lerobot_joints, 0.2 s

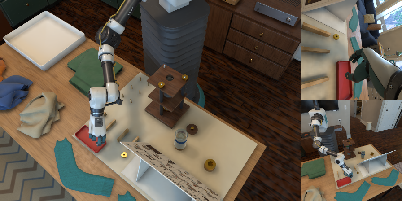R joints 5 55 64 38 -44 -2, 387 -710 79, -12 -29 -95, 96 -29 -4, 41, tips 15 18 124, 24 75 125, 6 75 126, -10 40 66, -21 39 59. Torso joints 417. Base. Camera 1010 -758 1199, -49 27 -83, 52 85 -3
{"j1.pos": 5.3, "j2.pos": 54.6, "j3.pos": 64.5, "j4.pos": 38.3, "j5.pos": -44.4, "j6.pos": -2.1, "grip.pos": 43, "thumb_x.pos": 14.8, "thumb_y.pos": 18.4, "thumb_z.pos": 124.3, "index_x.pos": 23.7, "index_y.pos": 74.8, "index_z.pos": 125.2, "middle_x.pos": 6.1, "middle_y.pos": 74.9, "middle_z.pos": 125.5, "ring_x.pos": -9.6, "ring_y.pos": 40.2, "ring_z.pos": 65.6, "little_x.pos": -21.4, "little_y.pos": 38.9, "little_z.pos": 59.1, "t1.pos": 416.9, "forward.pos": 0.0, "left.pos": 0.0, "turn_left.pos": 0.0}

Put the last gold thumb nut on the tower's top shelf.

{"j1.pos": 5.2, "j2.pos": 54.7, "j3.pos": 64.5, "j4.pos": 38.3, "j5.pos": -44.4, "j6.pos": -2.0, "grip.pos": 43, "thumb_x.pos": 14.6, "thumb_y.pos": 18.6, "thumb_z.pos": 124.3, "index_x.pos": 23.6, "index_y.pos": 74.5, "index_z.pos": 125.2, "middle_x.pos": 6.1, "middle_y.pos": 75.2, "middle_z.pos": 125.5, "ring_x.pos": -9.7, "ring_y.pos": 40.2, "ring_z.pos": 65.7, "little_x.pos": -20.7, "little_y.pos": 39.0, "little_z.pos": 58.5, "t1.pos": 416.9, "forward.pos": 40.5, "left.pos": 14.8, "turn_left.pos": 0.1}
